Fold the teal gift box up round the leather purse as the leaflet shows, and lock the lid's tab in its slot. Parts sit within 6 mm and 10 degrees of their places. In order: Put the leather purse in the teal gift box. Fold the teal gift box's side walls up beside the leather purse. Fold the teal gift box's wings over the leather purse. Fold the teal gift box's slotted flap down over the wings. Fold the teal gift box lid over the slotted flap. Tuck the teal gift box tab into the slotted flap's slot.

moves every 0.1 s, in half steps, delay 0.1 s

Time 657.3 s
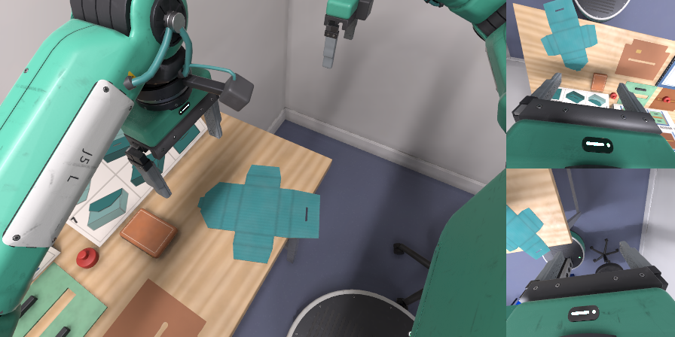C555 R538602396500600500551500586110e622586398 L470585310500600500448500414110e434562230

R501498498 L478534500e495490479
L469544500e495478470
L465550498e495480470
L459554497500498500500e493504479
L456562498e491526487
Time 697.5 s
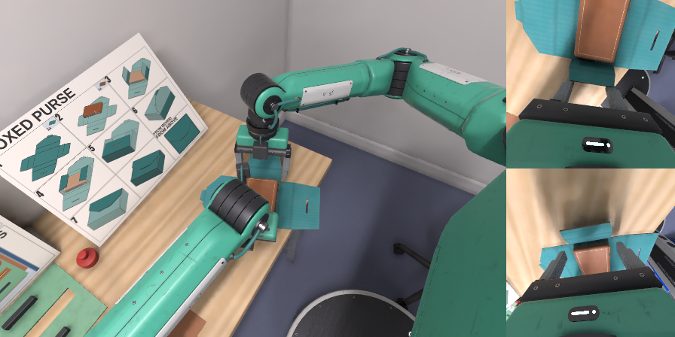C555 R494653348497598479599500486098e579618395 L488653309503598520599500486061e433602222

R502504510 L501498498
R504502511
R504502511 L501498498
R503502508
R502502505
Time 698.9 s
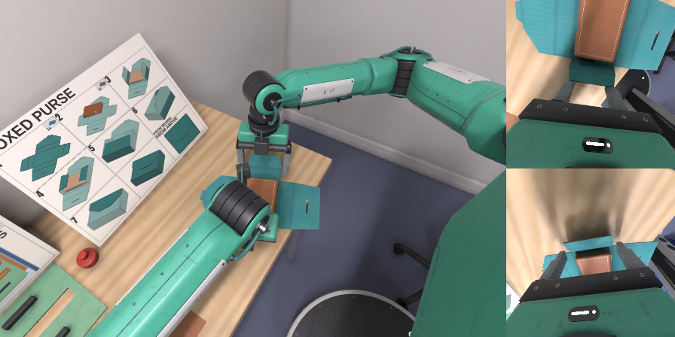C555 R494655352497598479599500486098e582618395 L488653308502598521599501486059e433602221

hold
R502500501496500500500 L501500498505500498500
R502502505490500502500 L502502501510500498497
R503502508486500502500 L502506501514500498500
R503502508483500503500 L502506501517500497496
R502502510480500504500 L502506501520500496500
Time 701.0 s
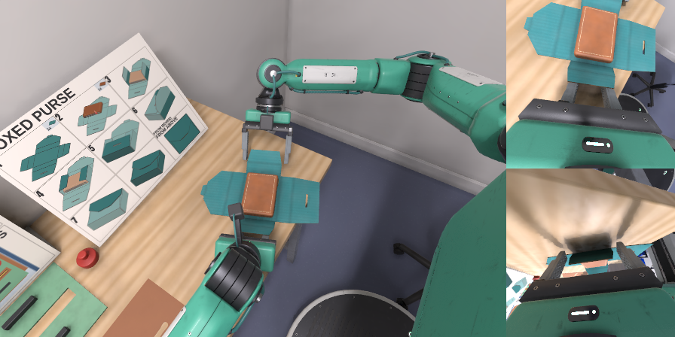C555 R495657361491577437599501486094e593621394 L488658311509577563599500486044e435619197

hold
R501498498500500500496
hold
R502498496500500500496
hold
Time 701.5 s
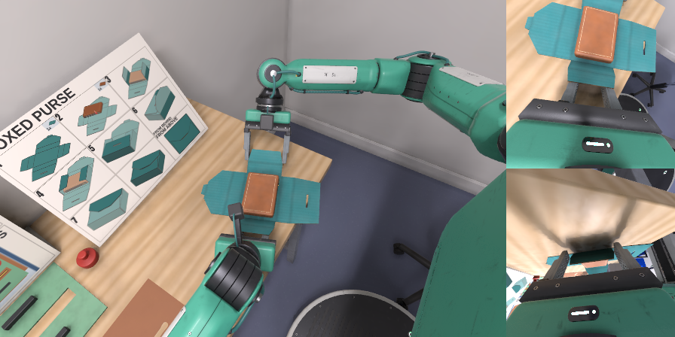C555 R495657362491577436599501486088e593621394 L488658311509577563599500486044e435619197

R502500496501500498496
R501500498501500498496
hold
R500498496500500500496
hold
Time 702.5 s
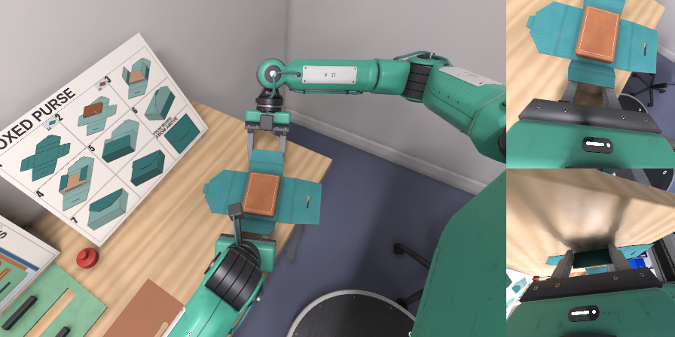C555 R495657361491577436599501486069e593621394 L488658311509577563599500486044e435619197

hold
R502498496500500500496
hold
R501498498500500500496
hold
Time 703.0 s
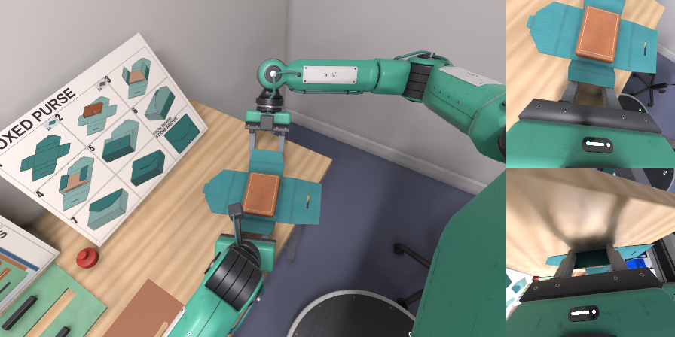C555 R495657361491577437599501486061e593621394 L488658311509577563599500486044e435619197

R501496498500500500496
hold
R499498497500500500496
hold
R502498496500500500495
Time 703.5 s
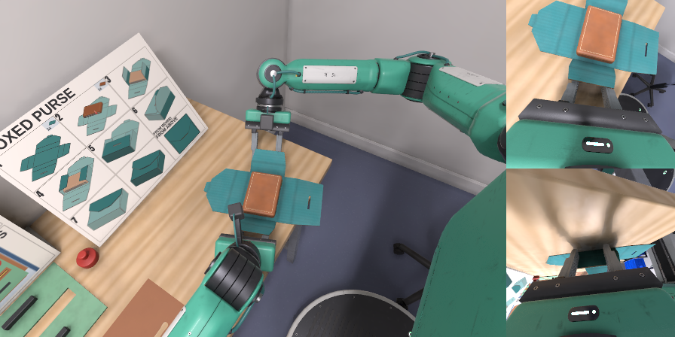C555 R495657361491577436599501486049e593621394 L488658311509577563599500486044e435619197

hold
hold
R501496494500506500500 L501496503500506500500
R503492490500512500500 L501496507502510501500
R503492490 L504498511
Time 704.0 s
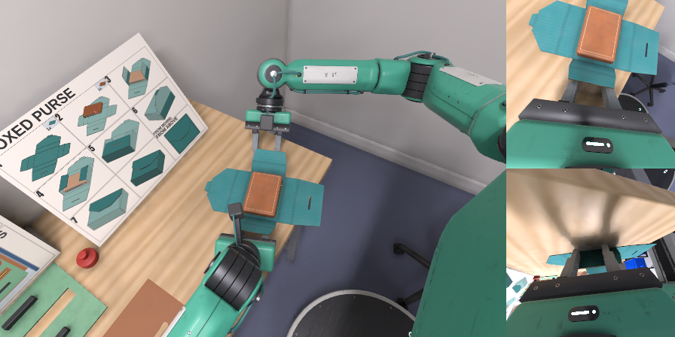C555 R495657361490577436599501485044e594621394 L488658311510577563599500484044e435619197

R500494491 L504500513500502500500
R498496490 L504500515
R499494488 L504498515
R498494486 L505498512
R498494486 L504498509
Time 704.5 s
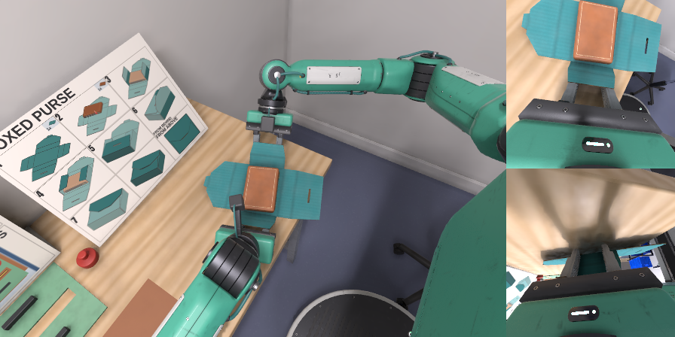C555 R495656359488577437598500481044e595621394 L489658315512577563598500481044e435619201

R498496486 L502500505
R498496486 L502500505
R498496486
R498498486
R499500484 L500500500
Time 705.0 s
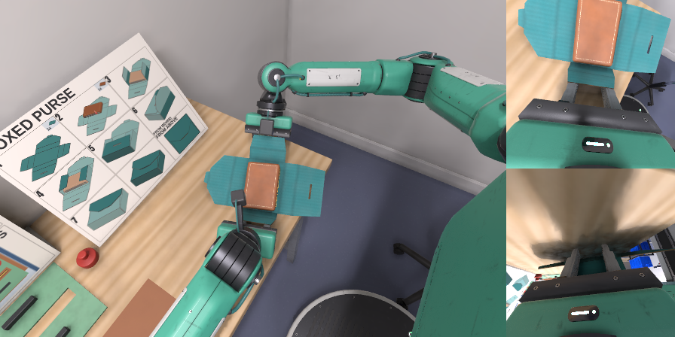C555 R495655356487577437598501481044e594621394 L489658317512577563598500481044e435619203

R498500481
R498502481
R496506480
hold
R498506481
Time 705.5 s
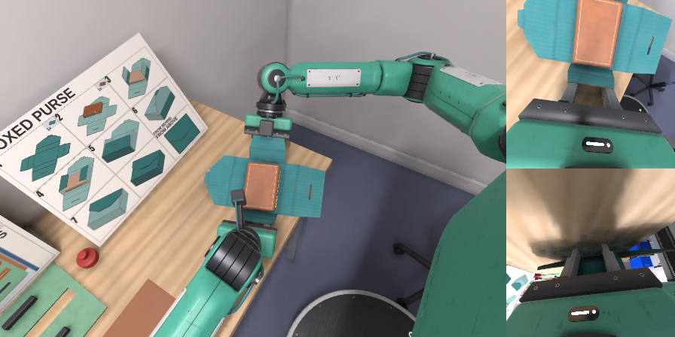C555 R494655355487577437598501481044e594622394 L489657317512577563598500481044e435619203

L501504503
hold
hold
hold
R500506487
R500508491 L500506500
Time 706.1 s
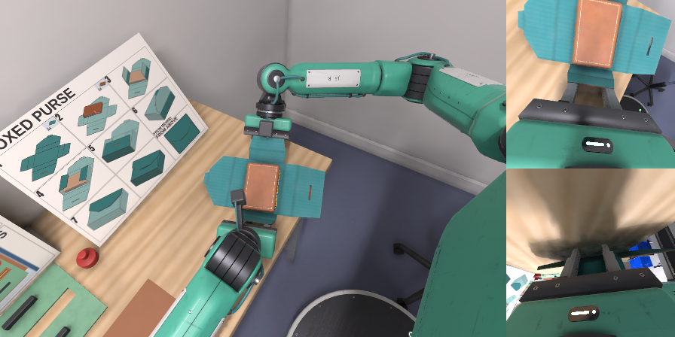C555 R494655354487577437598501481044e594622394 L489657317512576563598500481044e435619202

R501508494 L501506498
R502506496 L501504498
R502504501 L501502498
R504502506 L501502498
R504500509 L500502496
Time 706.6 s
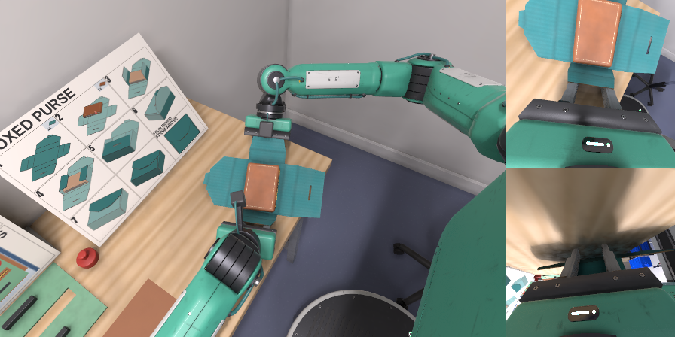C555 R494656355488576437598500481044e594622394 L489657317512577563598500481044e435619202

R504500511
R504500513 L499498493
R504500513 L499498493
R504500513 L499498493
R503500513 L501498494
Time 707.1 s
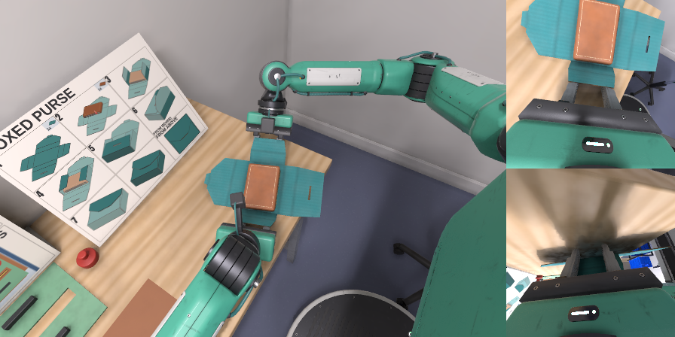C555 R495657359487576437598501481044e595621394 L489658316512577563598500481044e435619201

R503498513 L501498494
R504498513 L501500494
R505500512 L501498494
R505500512 L501498494
R504500511 L499498493
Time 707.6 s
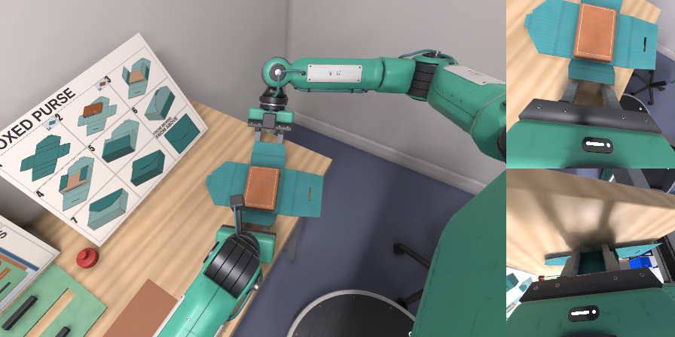C555 R496657363487576437598501481044e596621394 L489658315512577563598500481044e435619200

R504500511 L499498493
R504500511 L501498494
R504500511 L501498494
R504498509
R503498508 L498500495
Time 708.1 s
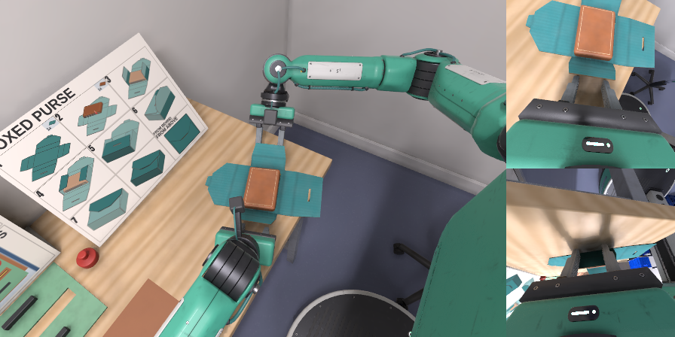C555 R497658367487576437598501481044e597620395 L489658314512577563598500481044e435619199

R503498508
R502500505 L500498496
hold
R501498498
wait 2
R501498498500500500540 L501500498500500500540
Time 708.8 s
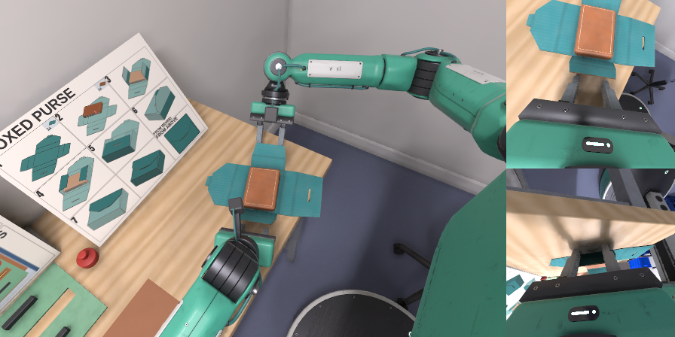C555 R498658369487576437598501481044e597620395 L488658313512577563598500481044e435619198

R501498498500500500540 L501500498500500500540
R501498498500500500540 L502498496500500500540
R502498496500500500523 L500498496500500500532
hold
L501498498
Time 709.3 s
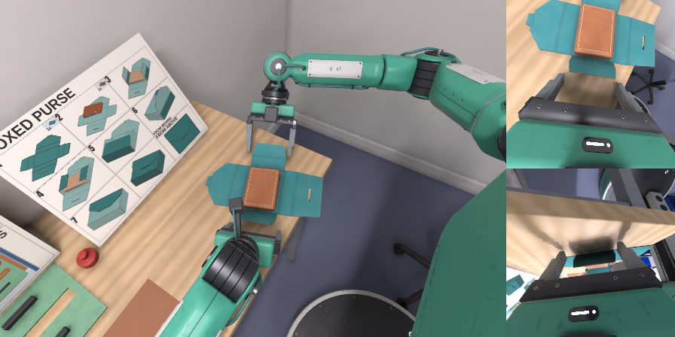C555 R498658369488576437598501481103e597620395 L488658313512577563598500481103e435619198

R500498496504500500500 L502498501498500499500
R499498493507500499500 L503498504495500502500
R500498491512500499500 L503498508489500504500e493482532
R500496491514500498500 L504498511486500502500
R501496489517500497500 L504498511485500504500
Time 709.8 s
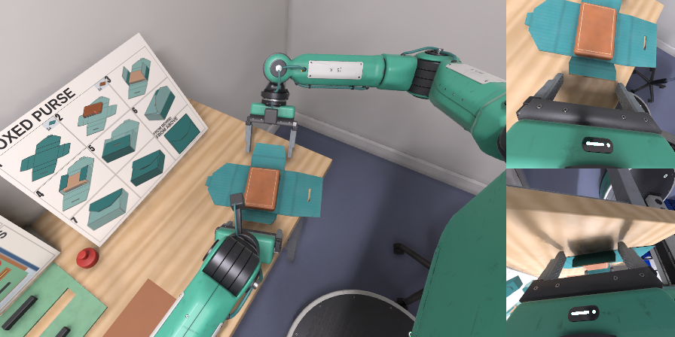C555 R498658368488580441598501481103e597619395 L489658315511580559598500481103e434617202

R500498487518500496500 L504496511483500503500
R500496487518500496500 L504494511482500504500
R500494487517500497500 L503494513482500504500
R502496487517500497500 L504496513483500503500
R501496489517500497500 L504496513483498503500
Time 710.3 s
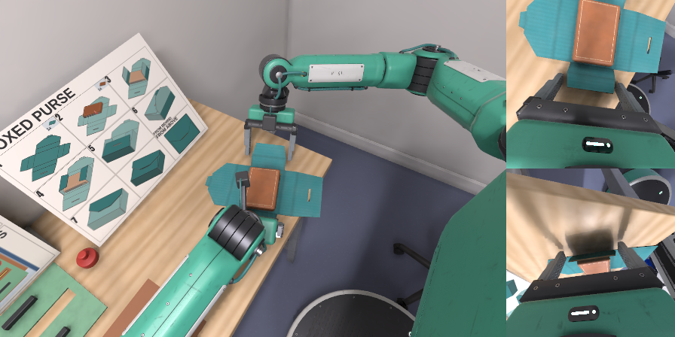C555 R497657365491588454598501481103e595617396 L489657318509589546598500481103e434611215

R498496490517500497500 L504498511485498504500
R500498491513500497500 L503496508487500503500
R502498492508500497500 L503496504492500503500
R501496494
L501498498500500500500
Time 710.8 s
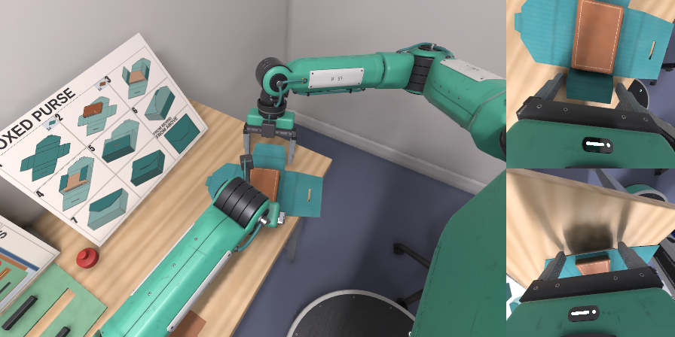C555 R497657363493594466598501481103e593617396 L490657322506594534598500482103e435608225

hold
hold
R501498498502500501497 L499498497500500500497
R501498498502500501496 L499498497500500500496
R501498498500500500497 L501498498500500500497
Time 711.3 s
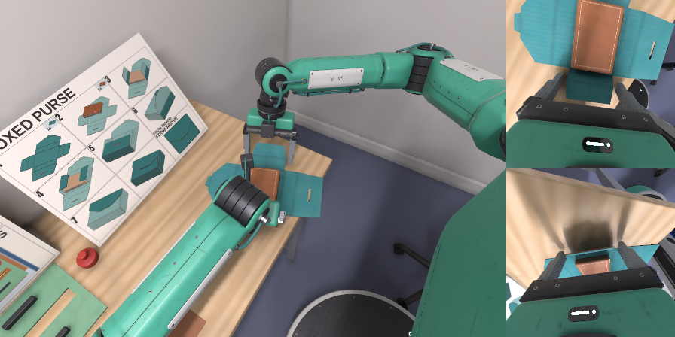C555 R497657363493594466598501481100e592617396 L490657322506594534598500482100e435607225

hold
R501498498500500500497 L501498498500500500497
hold
R502498496500500500497 L502498496502500501497
hold
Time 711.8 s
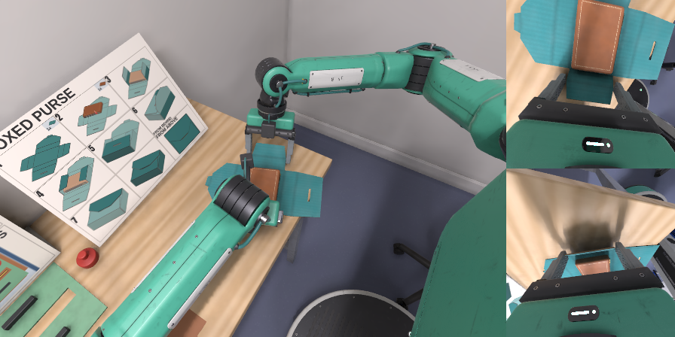C555 R497657363493594466598501481094e593617396 L490657322506594533598500482094e436607226

R501498498500500500497 L499498497500500500497
hold
L501498498
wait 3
R500496496
R500494496 L501498498
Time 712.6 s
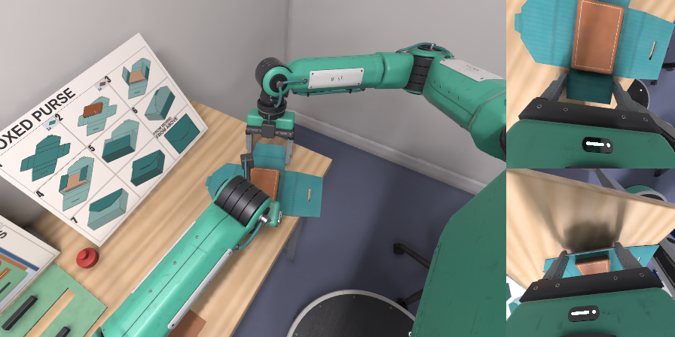C555 R497657363493594466598501481090e593617396 L490657322506594534598500482090e436607226

R499492493 L500496500
R500492491 L501494503
R499492488 L503494504
R500492487 L503494504
R498492486 L501494503
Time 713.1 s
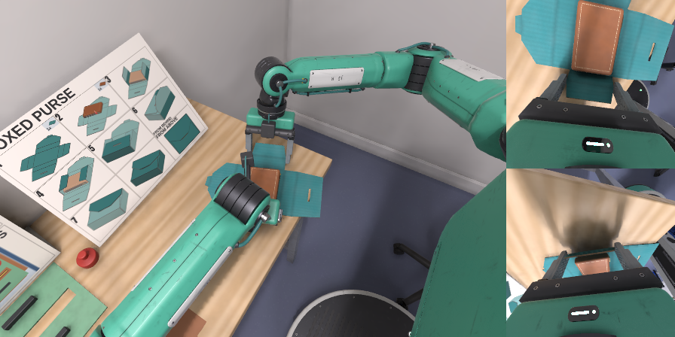C555 R497656362493594466598501482090e592616396 L490656322506594533598500482090e436607226

R498492486500500500500 L501496503
R498494486 L502496505
R498496486 L502496505
R498496486 L502496505
R498496486
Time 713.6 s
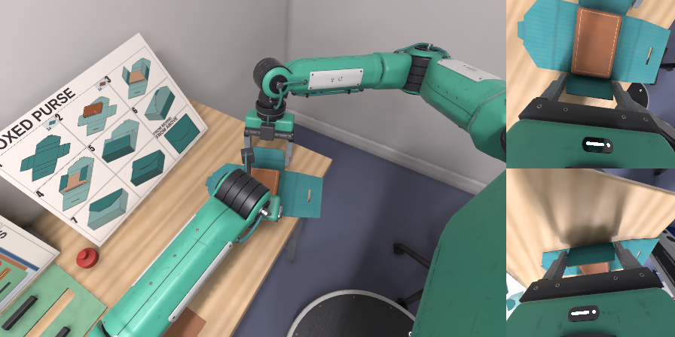C555 R497655359493594467598501482090e591617396 L490655324506594533598500482090e436606228

R498498486 L502498501
R497498487 L502498501
R498498490 L502498501
hold
hold
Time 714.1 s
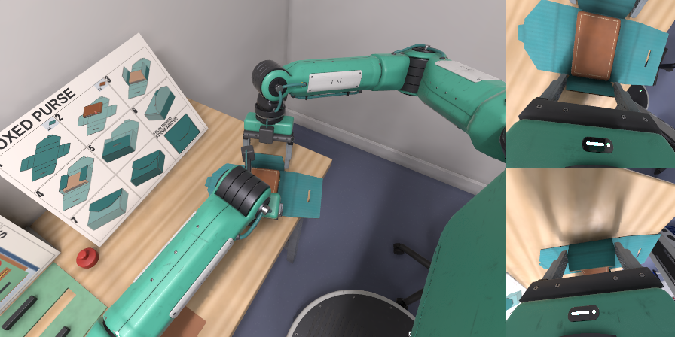C555 R496654357493594467598501482090e589617396 L490655325506594533598500482090e436606229

hold
R501500494
R499500493497500501500
R500500491
R499500488497500501500
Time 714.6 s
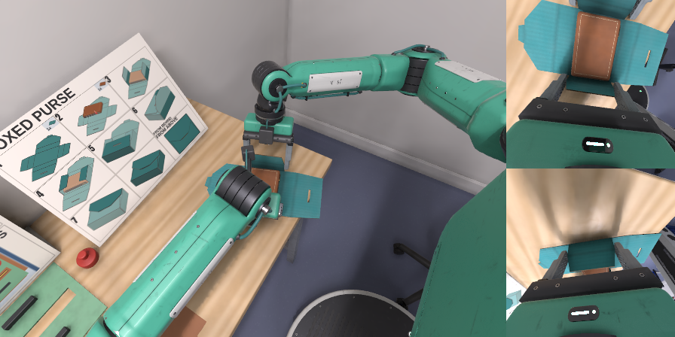C555 R496654356493594466598501482090e589618396 L490655325506594534598500482090e436606229

R499502488496500500500
R499502488495500502500
R498502490495502502500
R498502490
R500502491
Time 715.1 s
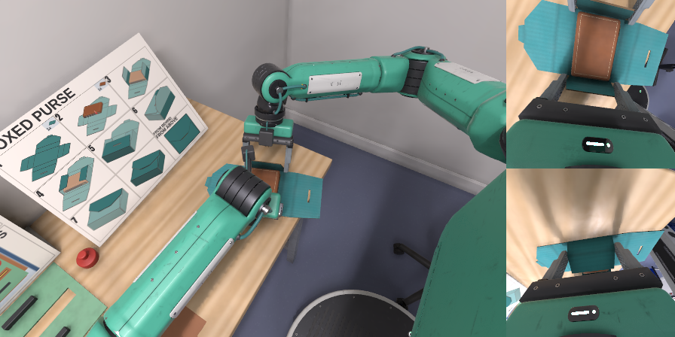C555 R496655354492592463598501482090e589618395 L490655325506594534598500482090e436606229

R499502493
R501502494497500501500
hold
hold
R499502493
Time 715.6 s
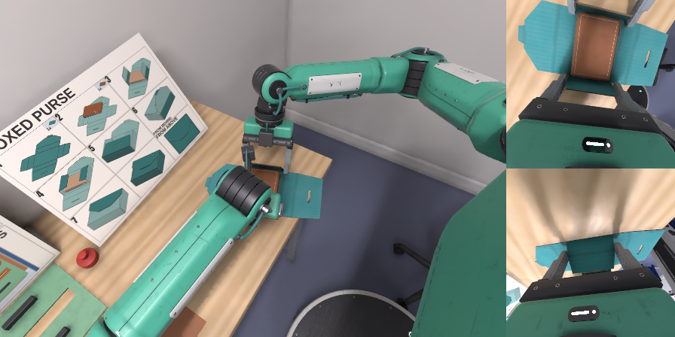C555 R496655354492592461598501482090e590619395 L490655325506594534598500482090e436606229

R500504491
R500504491
R500506491497500501500
R500506491
R501504494498500499496
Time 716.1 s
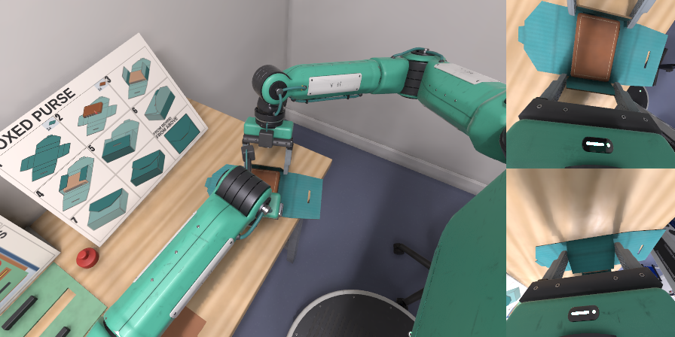C555 R496655353492592461598501482091e590619395 L490654325506594534598500482090e436606229

R501500498498500499508
R502496501
R504494506503500499500
R505492512505500498500
R504492513505500498500 L501498498
